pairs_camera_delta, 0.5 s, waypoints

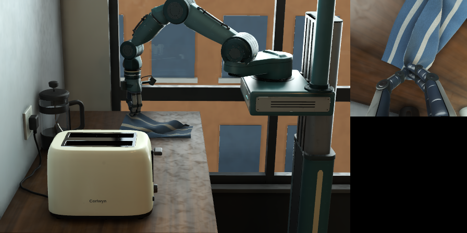R -149 -18 2077, 0 95 31, 52 27 -81, 0, tips 0 -6 122, 10 4 124, -10 4 124. Camera 724, 1 -95 -32

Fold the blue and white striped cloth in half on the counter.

position x=-22 y=+29 z=+55 rotation rx=-0.1 ry=-11.1 rz=-3.5 thumb thumb_x=+0 thumb_y=+6 thumb_z=-3 index index_x=+0 index_y=-5 index_z=-2 middle middle_x=+0 middle_y=-5 middle_z=-2
